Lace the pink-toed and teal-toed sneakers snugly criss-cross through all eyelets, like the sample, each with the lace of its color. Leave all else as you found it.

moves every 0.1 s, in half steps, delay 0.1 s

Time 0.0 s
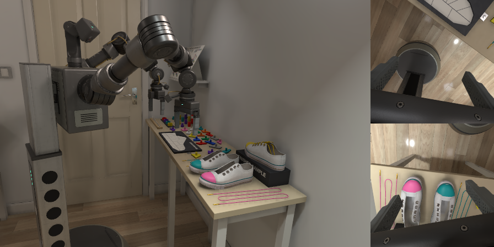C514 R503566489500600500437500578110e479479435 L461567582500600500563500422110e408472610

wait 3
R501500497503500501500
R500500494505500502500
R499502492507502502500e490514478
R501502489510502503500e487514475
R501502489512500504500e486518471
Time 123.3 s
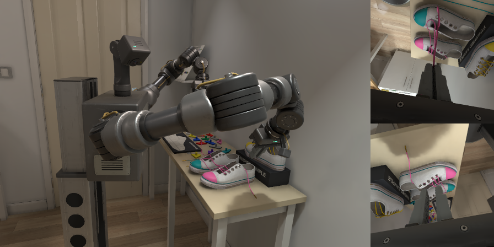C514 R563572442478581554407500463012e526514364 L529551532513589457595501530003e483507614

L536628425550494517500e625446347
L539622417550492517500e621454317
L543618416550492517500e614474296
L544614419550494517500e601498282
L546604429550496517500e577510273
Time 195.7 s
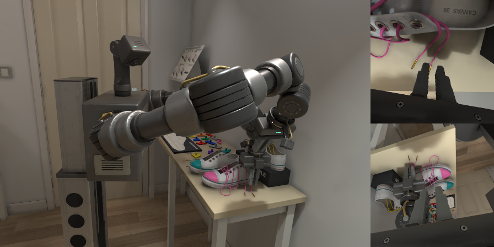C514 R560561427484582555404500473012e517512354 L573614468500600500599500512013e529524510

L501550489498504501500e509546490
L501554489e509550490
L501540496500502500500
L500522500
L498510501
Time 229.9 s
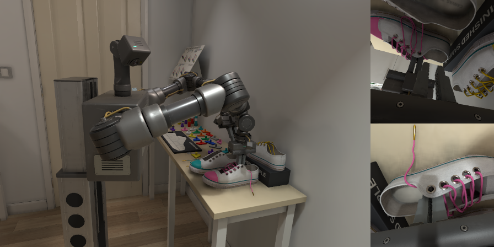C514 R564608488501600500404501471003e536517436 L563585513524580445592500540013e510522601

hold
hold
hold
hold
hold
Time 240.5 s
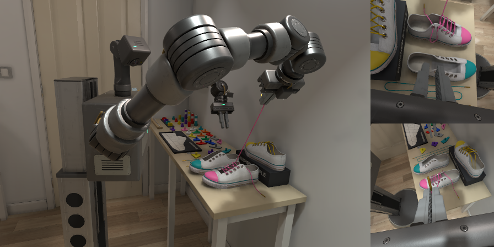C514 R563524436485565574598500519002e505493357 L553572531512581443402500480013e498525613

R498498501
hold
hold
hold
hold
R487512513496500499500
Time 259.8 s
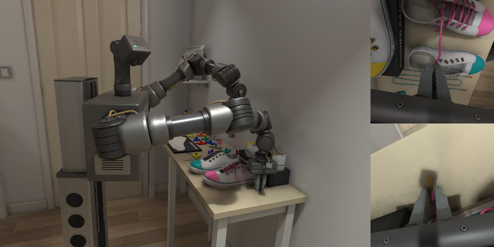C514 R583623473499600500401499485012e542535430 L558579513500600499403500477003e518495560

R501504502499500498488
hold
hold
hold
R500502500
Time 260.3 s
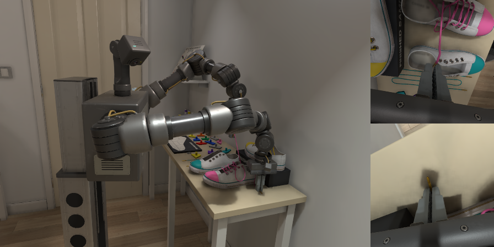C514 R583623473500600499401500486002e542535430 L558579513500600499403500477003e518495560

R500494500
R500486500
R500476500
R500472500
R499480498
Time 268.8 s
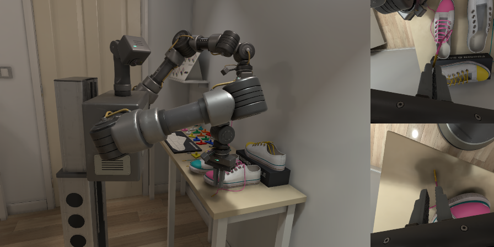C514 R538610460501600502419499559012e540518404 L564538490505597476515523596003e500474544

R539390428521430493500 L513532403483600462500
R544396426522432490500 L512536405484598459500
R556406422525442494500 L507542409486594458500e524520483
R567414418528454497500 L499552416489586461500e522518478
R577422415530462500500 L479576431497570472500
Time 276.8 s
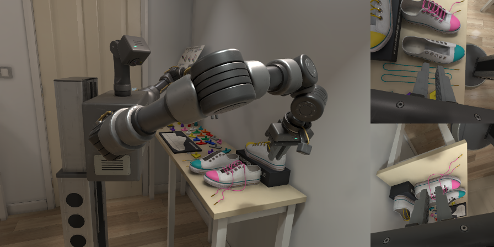C514 R571564419490587549402500480012e517505359 L541563542511585449402500479012e485516618

hold
hold
hold
hold
hold
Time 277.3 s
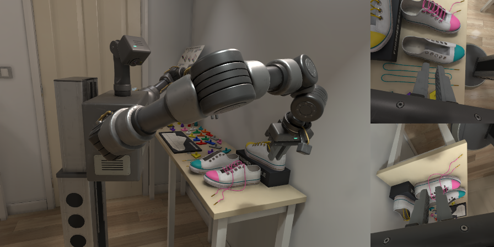C514 R571564419490587549402500480012e517505359 L541563542511585449402500479012e485516618

hold
hold
hold
hold
hold
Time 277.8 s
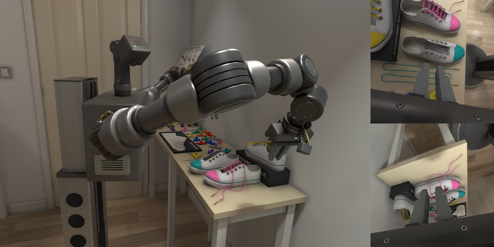C514 R571564419490587549402500480012e517505359 L541563542511585449402500479012e485516618

hold
hold
hold
hold
hold
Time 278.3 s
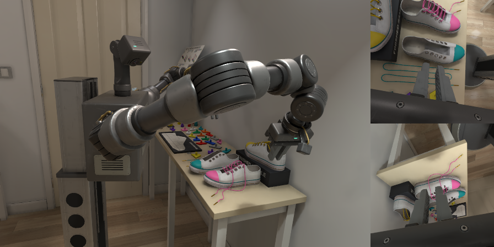C514 R571564419490587549402500480012e517505359 L541563542511585449402500479012e485516618

hold
hold
hold
hold
hold
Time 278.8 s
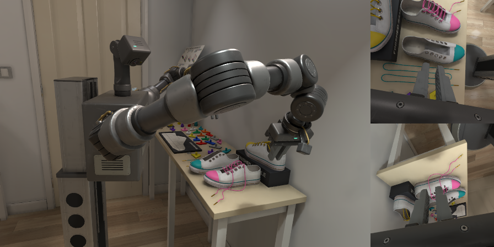C514 R571564419490587549402500480012e517505359 L541563542511585449402500479012e485516618

hold
hold
hold
hold
hold
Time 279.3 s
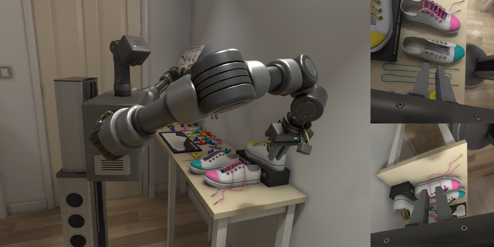C514 R571564419490587549402500480012e517505359 L541563542511585449402500479012e485516618

hold
hold
hold
hold
hold
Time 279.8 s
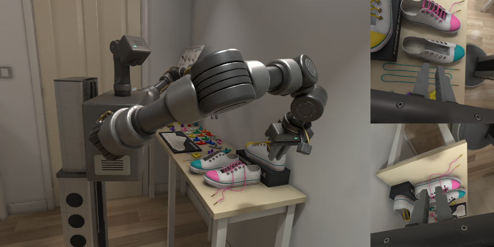C514 R571564419490587549402500480012e517505359 L541563542511585449402500479012e485516618

hold
B501500497
B505500485
B511500467
R502502495 B516499450
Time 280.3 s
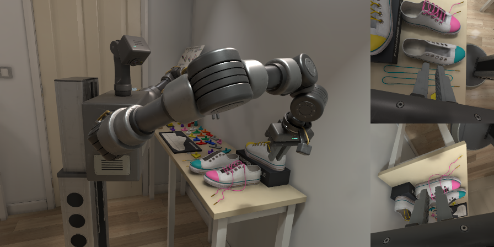C514 R570564416491587549402500482012e516505358 L543563539510585448402500482012e488516617

R504504492 L506502492 B519499441
B519499440
B516499450
L497498503 B511500464
L496498506 B506500484
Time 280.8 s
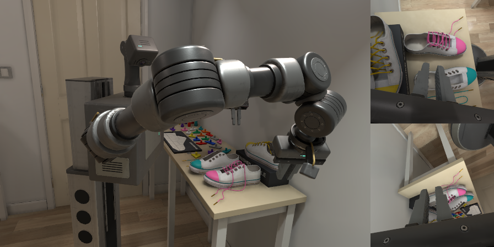C514 R565565387501586550400500502012e501505342 L564564514499585448400500502012e524516602

R500498506 L496498508 B501500502
B500500517
R499498504 B500500529
L501500502 B500500541
R501500502 B500500550
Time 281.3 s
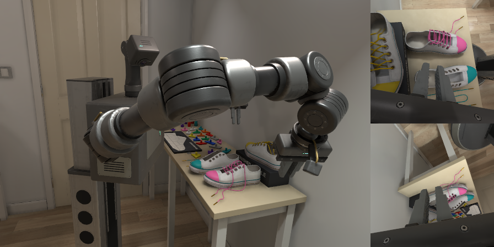C514 R569564393499587550400500498012e504505343 L562563520501585448400500498012e523516603

R501500504 L499500503 B500500560
R499498504500498500500 B500500568
B500500574
R501500502 L499500503 B500500577
B500500579
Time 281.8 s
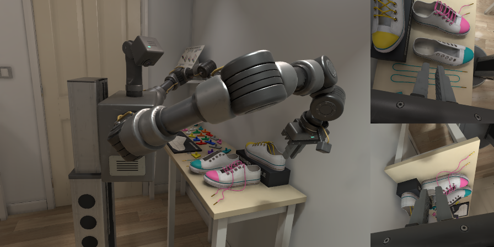C514 R585564427487587548404500473012e532505361 L548563548514585449403500474012e492516619

R500500500 B500500579
B500500578
B500500572
B500500567
R499500496 B500500559
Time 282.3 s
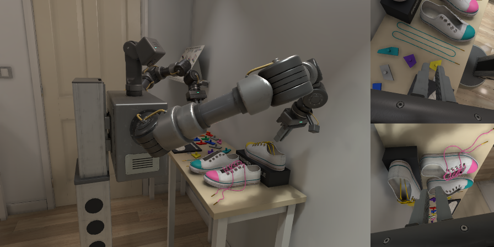C514 R592564469474587543415500448012e560505392 L523563575527585455415500448012e449517627

B500500551
B500500540
L501500497 B500500528
R501500497 B500500515
R502500495500502500500 L503498497 B497500501
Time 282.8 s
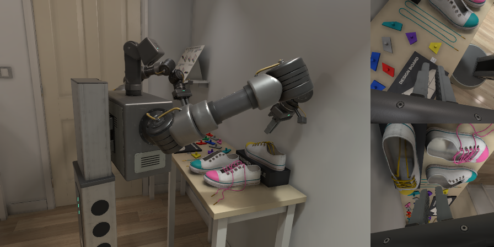C514 R590564492468587538424500435012e572505413 L506564586534585460423500436012e422517626

L503498497 B487500484
B476501469
R495496491 L496496493 B473501465
B482500477
R501500502
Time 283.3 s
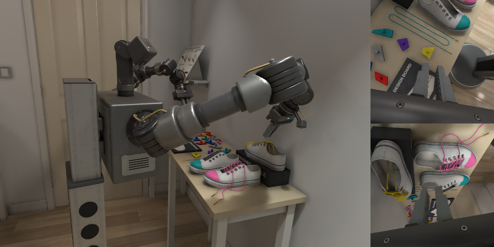C514 R583564474471587541419500442012e561505401 L507563575531585458419500442012e425516623

R507506515
hold
hold
hold
hold
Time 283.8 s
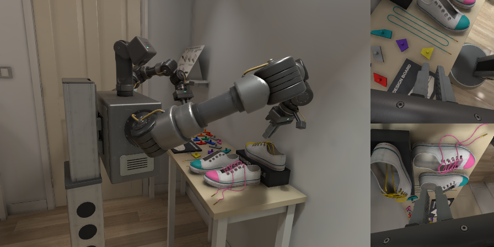C514 R584564475471587541419500442012e559505398 L507564575531585457419500442012e426516623

hold
hold
hold
hold
R497498499499498498500
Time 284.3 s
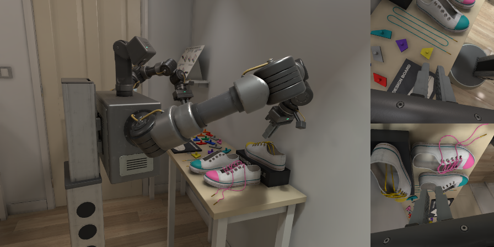C514 R584564475471587541419500442012e559505398 L507563575531585457419500442012e426516622

R487500506502488493500
R472502516501474485500
R445500529502448470500
R421498540502426457500
R408498546501412453500
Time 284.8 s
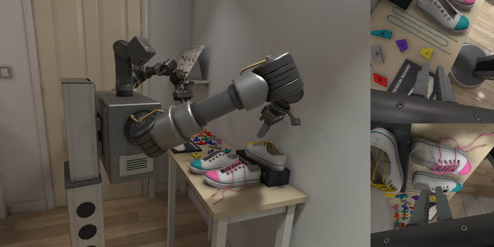C514 R577565478474590535435511425012e558503399 L507563575531585457419500442012e426516622

R407502549497406454500e471442556
R405502551494402458500
R405502549491400461500
R404500547488400466500
R406500547488402472500
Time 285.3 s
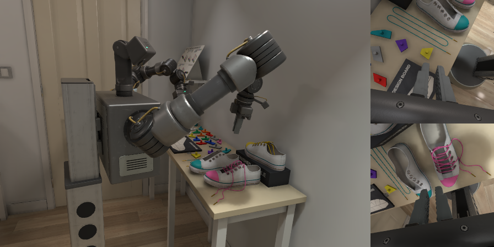C514 R554565490489598516516517403012e550490414 L507563575531585457419500442012e426516622

R410504546486402477500e442450598
R418508545485398482500e440456597
R436514541490396491500e453474579
R450522538496392499500e472492560
R465528533500390506500e486502545
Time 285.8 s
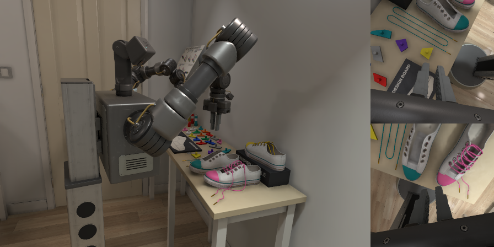C514 R534567501498600500585501448012e538479436 L507563575531585457419500442012e426516622

R472530531503392508500
R474530530505392509500
R472530531507392508500
R470530531510390509500
R470532531510388509500e489508537
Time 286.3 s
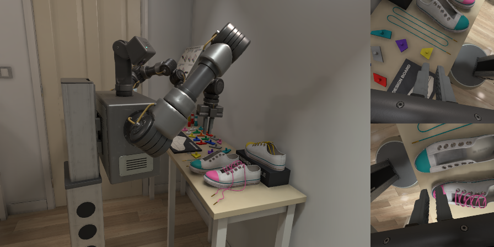C514 R527574509493600499593507536012e535480447 L507563575531585457419500442012e426516622

R472532531510388509500e486508541
R472530531511390509500e486508541
R472530531514394510500e489512537
R472532531514396510500
R477544531513406506500
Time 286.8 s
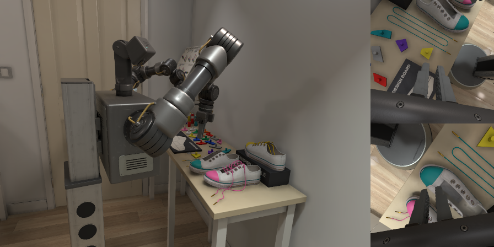C514 R520582516486599498527506596012e532483456 L507563575531585457419500442012e426516622

R479558532513422500500
R486578532510446492500
R489592531506466487500e497552566
R494600532505478484500e507572571
R493600530504482482500e516584566
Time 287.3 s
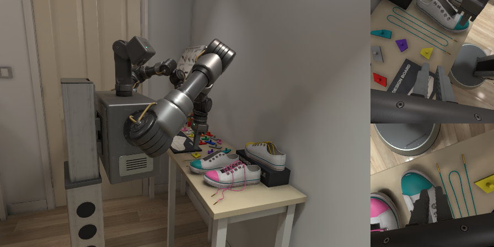C514 R516599524491600498476499597012e530490470 L507563575531585457419500442012e426516622

R496578525503486484500e517574549
R497552516502492489500
R498524507502496495500
hold
hold
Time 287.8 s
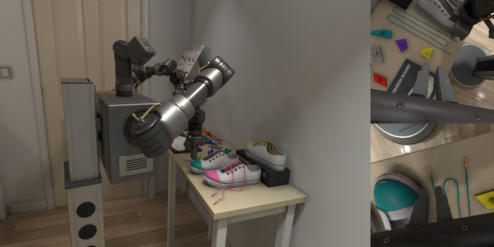C514 R515614528500600500468500595012e532505481 L507563575531585457419500442012e426516622

R502498499
hold
hold
R493526498e506524513
R487548498498500501500e517550519
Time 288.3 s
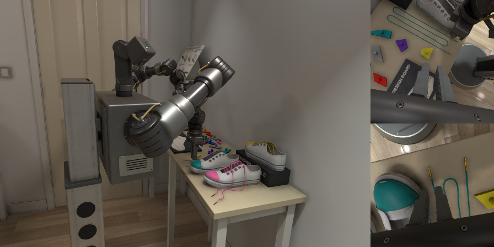C514 R515614528500600500468500595012e532505481 L507563575531585457419500442012e426516622

R489554498e517554519
R496538499e511538513
R500522500
R497510499
hold
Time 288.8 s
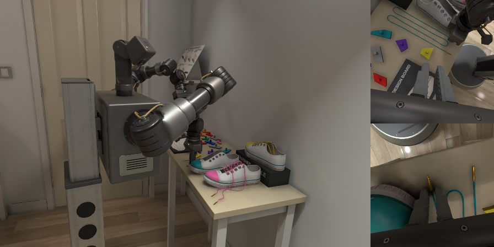C514 R514623528500600499468500595012e535514484 L507563575531585457419500442012e426516622

R500502500
R500502500500500500487
hold
hold
hold
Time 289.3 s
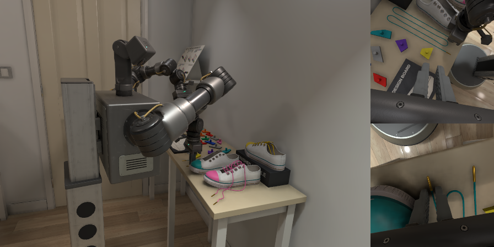C514 R513623528500600500468500595006e535514484 L507563575531585457419500442012e426516623

hold
hold
hold
R499496498
R499486498
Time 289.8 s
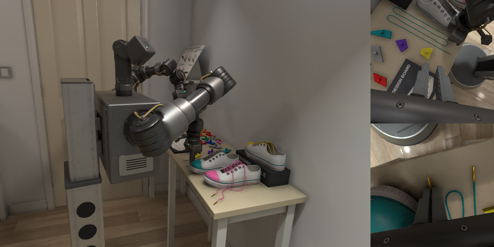C514 R513623528500600500468500595002e535514484 L507563575531585457419500442012e426516623

R500476500
R500472500
R499482498
hold
R502498499
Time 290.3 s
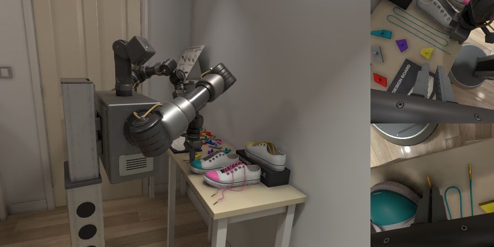C514 R513619528500600500468500595002e535511483 L507563575531585457419500442012e426516622

hold
hold
hold
hold
hold
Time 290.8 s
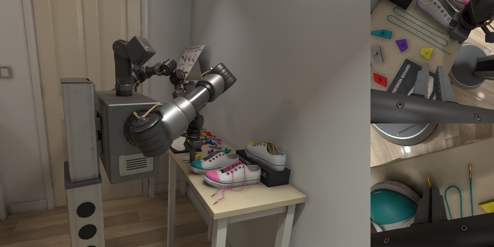C514 R514619528500600500468500595002e535511483 L507563575531585457419500442012e426516622

hold
hold
hold
hold
hold
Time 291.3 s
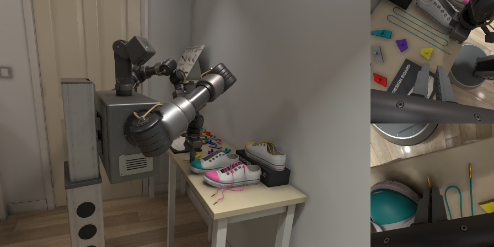C514 R514619528500600500468500595002e535511483 L507563575531585457419500442012e426516622

hold
hold
hold
hold
hold
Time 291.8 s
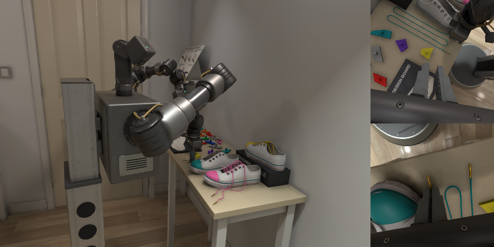C514 R514619528500600500468500595002e535511483 L507563575531585457419500442012e426516622

hold
hold
hold
hold
hold
